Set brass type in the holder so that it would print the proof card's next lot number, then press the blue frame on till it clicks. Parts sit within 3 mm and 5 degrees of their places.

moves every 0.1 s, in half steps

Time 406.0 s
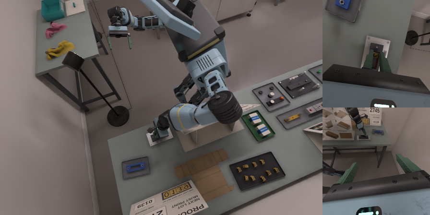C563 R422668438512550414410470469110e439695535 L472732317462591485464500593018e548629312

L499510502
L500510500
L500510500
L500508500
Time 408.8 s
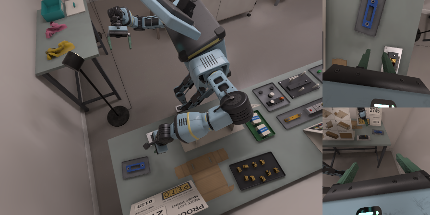C563 R423668437512550414410470469110e439694535 L473717292467594491472500596034e559632311

L535476405501518493500
L558486415499520494500
L581500435500522497500
L596512457498524499500e556506511
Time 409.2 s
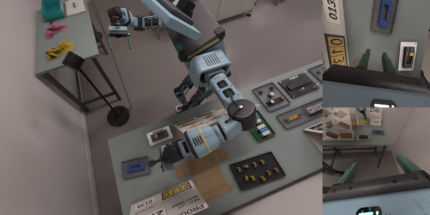C563 R422668437512550414410470469110e439695535 L485714273469595497487499599034e569642308

L602520478498524499500e555486522
L606524489500524500500e556484526
L608528496500524500500
L608526496499522502500
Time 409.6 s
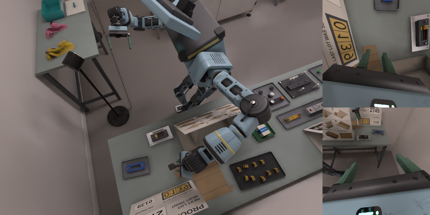C563 R422668438512550414410470469110e439694535 L508719270468595502505499600034e581639314

L608526496500520500500
L607524493500516500500
L609520492500514500500
L610516490501510498500
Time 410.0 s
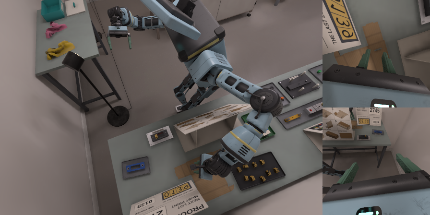C563 R422668438512550414410470469110e439695535 L531724269467594506517500599034e592638320

L611512489501506498500
L608508486
L608504483
L609502482500496497500
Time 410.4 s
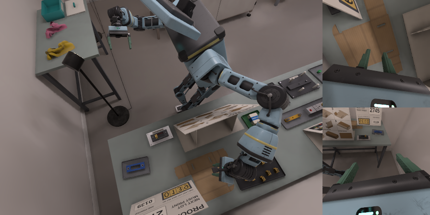C563 R422668438512550414410470469110e439695535 L555726265467594507520500598034e600640325

L609500479500494497500
L609500479500492497500
L609500479500492497500
L608498480500492497500
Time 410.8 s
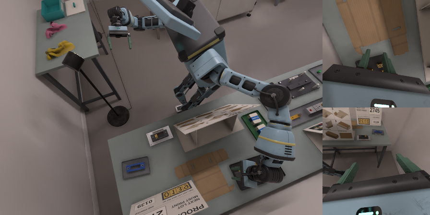C563 R422668438512550414410470469110e439695535 L579726261468595505514500599034e605643328

L606498482500492497500
L599502481500492497500
L584508484500494497500
L557516488500496497500
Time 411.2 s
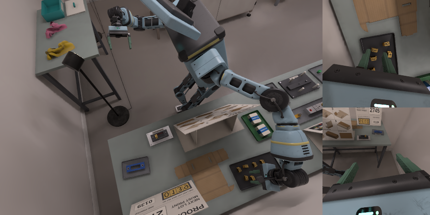C563 R423668438512550414410470469110e439695535 L601726257469595503509500600034e607649327

L528524495
L507524498
hold
hold
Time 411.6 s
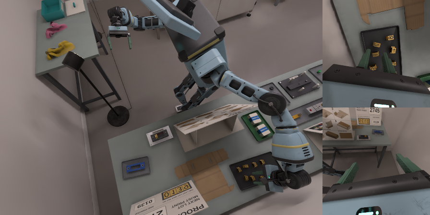C563 R422668438512550414410470469110e439695535 L604731256469595503508500600034e607653325

L502500501
hold
hold
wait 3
L490506499
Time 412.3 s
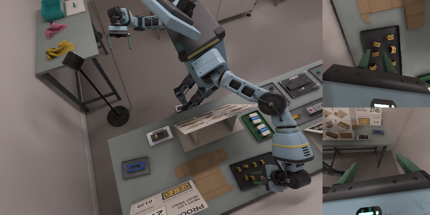C563 R422668438512550414410470469110e439695535 L605731256469595502508500600034e607652326

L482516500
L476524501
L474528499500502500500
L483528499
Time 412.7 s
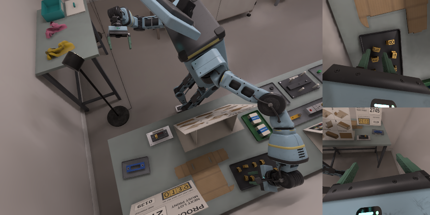C563 R422668438512550414410470469110e439695535 L600735256470595503508500600034e606653325

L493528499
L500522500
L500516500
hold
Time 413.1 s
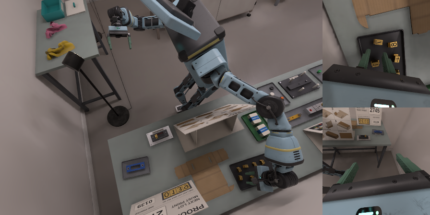C563 R422668438512550414410470469110e439695535 L599740256469595503509500600034e606656324

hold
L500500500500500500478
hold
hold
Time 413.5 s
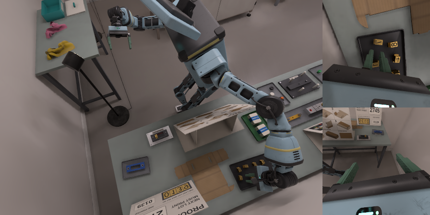C563 R422668438512550414410470469110e439695535 L599741256469595503509500600012e606656324

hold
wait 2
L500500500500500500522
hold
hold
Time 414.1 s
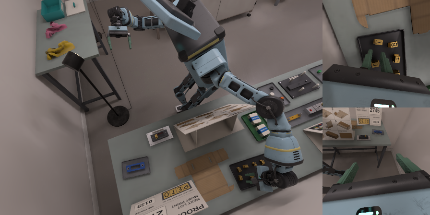C563 R422668438512550414410470469110e439695535 L599741256469595503509500600030e606656324

hold
L494496501500496500500e507502504
L486492501500490500500e508492506
L479492500500488500500
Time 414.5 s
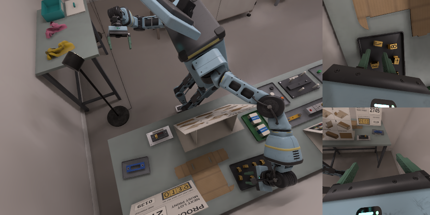C563 R423668437512550414410470469110e439694535 L597740256469595502505500600034e607655324

L473498501500488500500
L473504501500492500500
L479508500
L486506501
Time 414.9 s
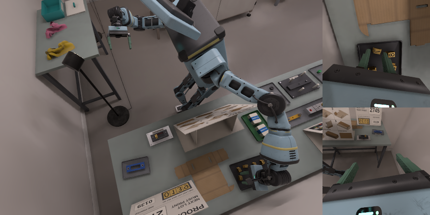C563 R422668438512550414410470469110e439694535 L592740256470595500499500600034e606653325

hold
L500500500
L501500498499500502478
L500500500
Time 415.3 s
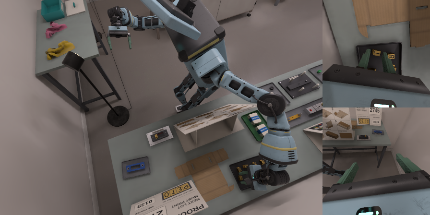C563 R422668438512550414410470469110e439694535 L591740256469595500499500600034e606653325

hold
hold
hold
hold
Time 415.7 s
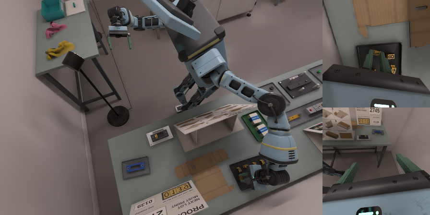C563 R422668438512550414410470469110e439694535 L591740256469595500499500600019e606653325

hold
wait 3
L500476500
L497452500
L486432501500498500500
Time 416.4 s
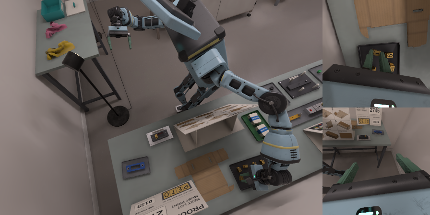C563 R423668437512550414410470469110e439694535 L591735256469595500499500600018e607650326

L466424503500496500500
L436436504500494500500
L411452507502494501500
L401460506502494501500
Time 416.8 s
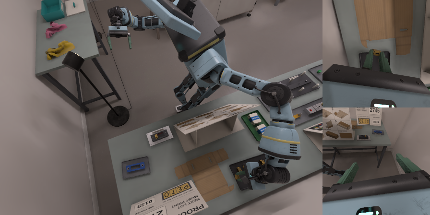C563 R422668438512550414410470469110e439694535 L578721257469595499495500600018e604639328

L401462506500494500500
L401462506499492502500
L401462509499492502500
L400464510500492500500
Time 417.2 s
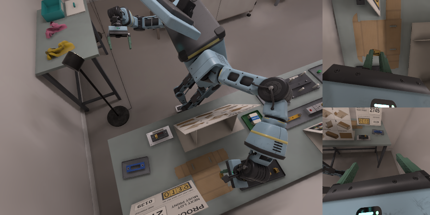C563 R422668437512550414410470469110e439694535 L557713259470595497490500599018e597631327

L400468510500494500500
L399470515500494500500
L398472516500494500500
L399474518500494500500
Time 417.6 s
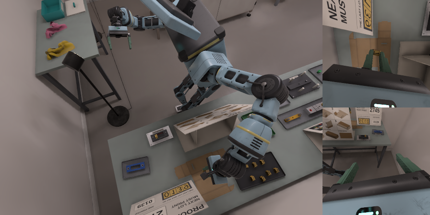C563 R422668437512550414410470469110e439694535 L534706262471596495485500599018e588625325

L400478520500494500500
L398480522501492498500
L399480525501492498500
L399480525501494498500
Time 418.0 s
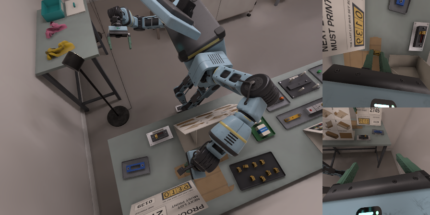C563 R422668437512550414410470469110e439694535 L512702267473596495479500598018e576620322

L400482526500494500500
L402488533500494500500
L407496542500494500500
L416508557500492500500
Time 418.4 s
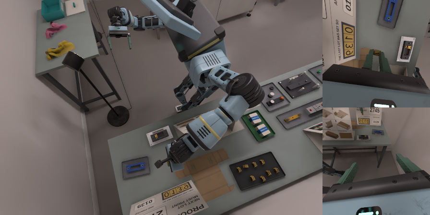C563 R422668437512550414410470469110e439694535 L491699275475597494475500597018e561617321

L428522570499492502500e456486505
L449536580499494502500e480498502
L468544585499494504500e489498501
L482552590501494506500e492498501
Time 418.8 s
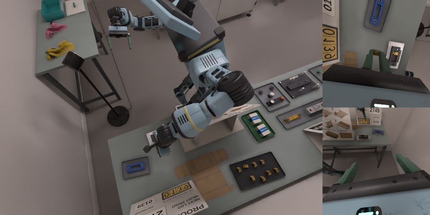C563 R422668437512550414410470469110e439695535 L479707292475596491469501595018e554615322

L491554589501494506500e490500499
L494558589500494503500e480502499
L495554584499494504500e467500501
L495552571e463502498
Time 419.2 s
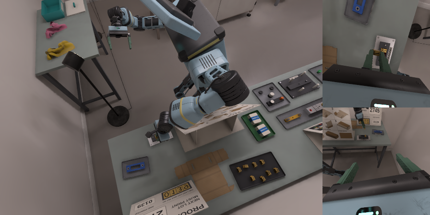C563 R422668437512550414410470469110e439695535 L477719311472595489465500594018e548614323

L498548556500496503500e466514490
L500540531e484526479
L501532511e500534472
L500518500e505524481
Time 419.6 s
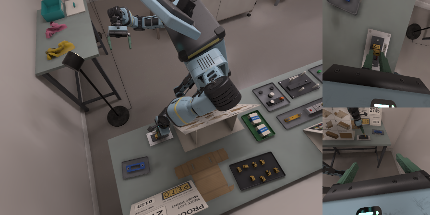C563 R422668438512550414410470469110e439694535 L477728319471595489464500593018e544619319

hold
hold
hold
hold
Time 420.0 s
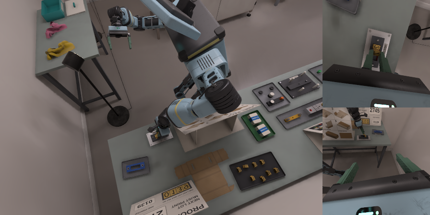C563 R422668438512550414410470469110e439694535 L477729319471595489464500593018e544620318

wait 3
L500502500
L502506501
L502510501
L502510501
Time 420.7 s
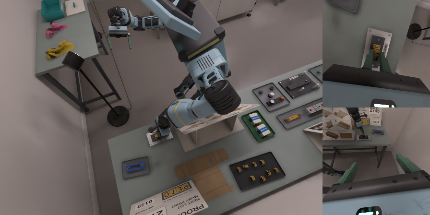C563 R422668438512550414410470469110e439694535 L477730319471595489464500593018e544621317

L500510500
L500510500
L500510500
L500510500
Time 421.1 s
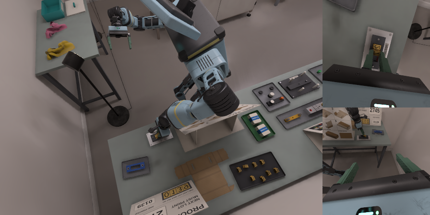C563 R422668438512550414410470469110e439694535 L477733319471595489464500593018e543622316

L500510500
L498510499
L498510499
L498510499
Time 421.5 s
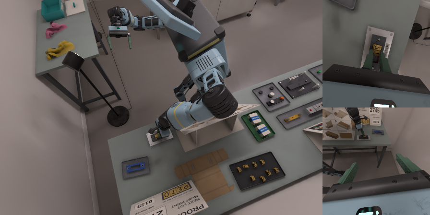C563 R422668438512550414410470469110e439694535 L477735319471595489464500593018e542624315

L498510499e491504498
L500510500
L500508500
hold
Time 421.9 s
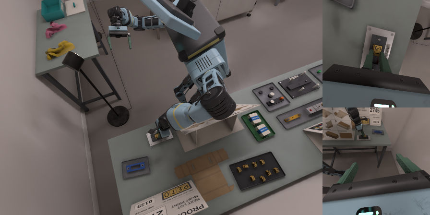C563 R422668438512550414410470469110e439694535 L477737319471595489464500593018e541626314

hold
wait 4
L500502500500500500516
hold
hold
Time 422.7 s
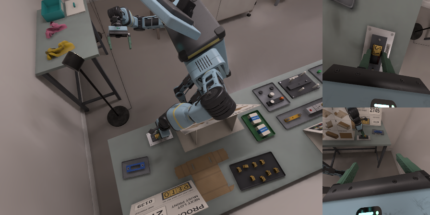C563 R422668438512550414410470469110e439694535 L477737319471595489464500593034e541626314

hold
L500486500
L500462500
L500440487500496500500e545478512
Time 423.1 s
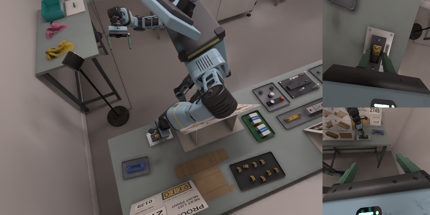C563 R422668437512550414410470469110e439694535 L477733319471595489464500593034e542623316

L503426466500488500500e562486507
L508426441501480498500
L507432420501474498500
L506438411501470498500
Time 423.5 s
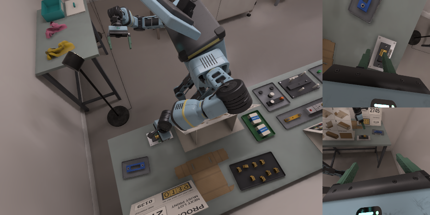C563 R423668438512550414410470469110e439695535 L478718307473595485451500587034e555620318

L507438407500470500500
L513440407498468499500
L521446406500468497500
L540458408503468497500
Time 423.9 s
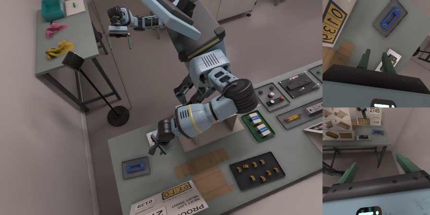C563 R422668438512550414410470469110e439695535 L481704286478596480432500573034e560621318

L561478415504468495500
L577502429504472495500
L589524447507478495500
L596540463507482495500
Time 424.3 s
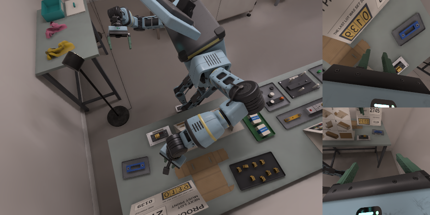C563 R422668438512550414410470469110e439695535 L496704271485597481418499558034e567624317

L599548476505486494500
L596550481505488494500
L597552484507488495500
L598550486507486495500
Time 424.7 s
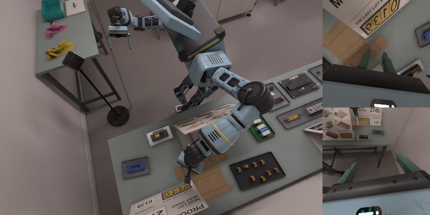C563 R422668438512550414410470469110e439695535 L518715266490598484413499549034e576626318

L601544491504486495500
L603536495503484497500
L605530502501482498500
L607524509500482497500
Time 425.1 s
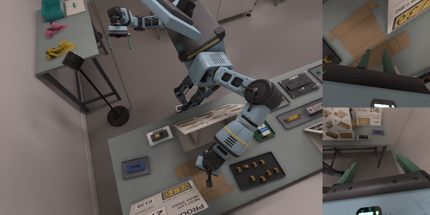C563 R422668438512550414410470469110e439695535 L540724265494599486407499538034e584626322

L608516515498480499500
L610508519496478499500
L609502523494478501500
L608500527494478501500
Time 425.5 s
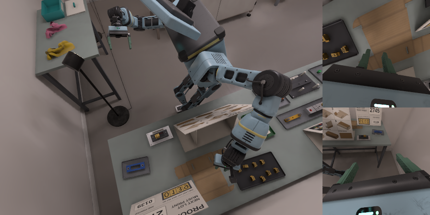C563 R422668438512550414410470469110e439695535 L564726268496598482402500522034e591621330

L608500527493478499500
L605498528493478499500
L605496528494476501500
L599500525494478501500
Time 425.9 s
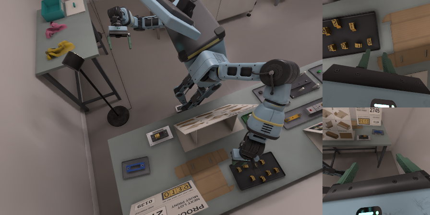C563 R422668438512550414410470469110e439695535 L588726275499597477400500505034e599618340

L586508522494482501500
L558516515497488500500
L527524505498494499500
L507524501
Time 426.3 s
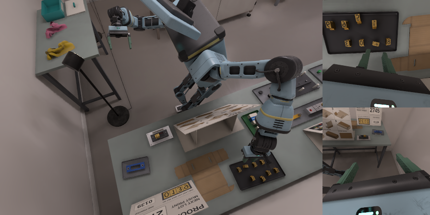C563 R423668438512550414410470469110e439695535 L601729278501597474400500495034e603619344

hold
L502502501
hold
hold
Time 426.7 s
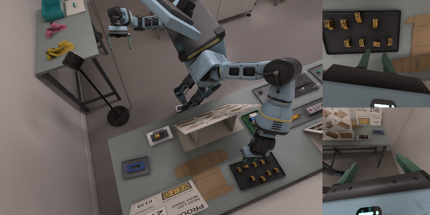C563 R422668438512550414410470469110e439694535 L601731278501597474400500495034e603620343

hold
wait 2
L499508492
L500518484
L501526477
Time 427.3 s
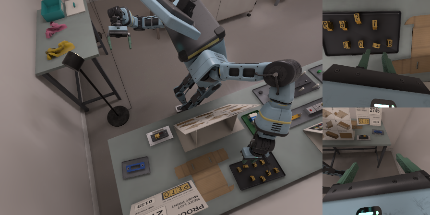C563 R422668438512550414410470469110e439694535 L601733276502597474400500495034e603622341

L502528476
L501530483
L501528493
L500522500
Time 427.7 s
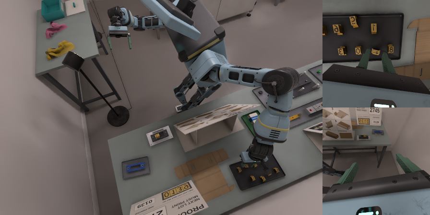C563 R422668437512550414410470469110e439695535 L602739272501597474400500495034e603626336

L500514500
L500506500
hold
hold
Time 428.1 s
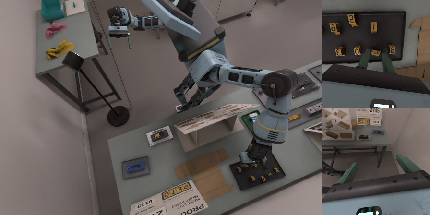C563 R422668438512550414410470469110e439694535 L602741273502597474400500495034e602627335

L500500500500498500478
hold
hold
hold
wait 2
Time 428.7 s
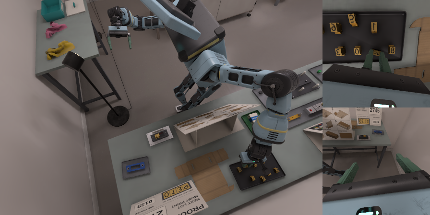C563 R422668438512550414410470469110e439694535 L602741273502597474400500494018e602627334

L500476500
L497452500
L483434496502504501500e509472536
L462432492502508501500e501472530
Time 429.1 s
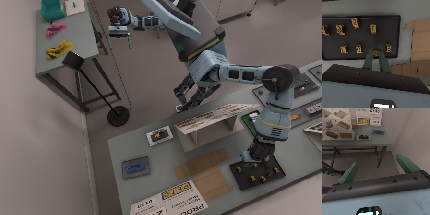C563 R422668438512550414410470469110e439694535 L600732272501597474400500495018e603623339

L433450486502512501500e481476505
L406474481503516500500e467484480
L395486480503518500500
L396486478503518500500
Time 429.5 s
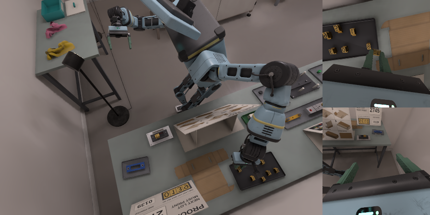C563 R422668437512550414410470469110e439694535 L582724269499597476400500506018e596619337

L399486481503518500500
L396482481503520500500
L398478485504522501500
L397476489504522501500
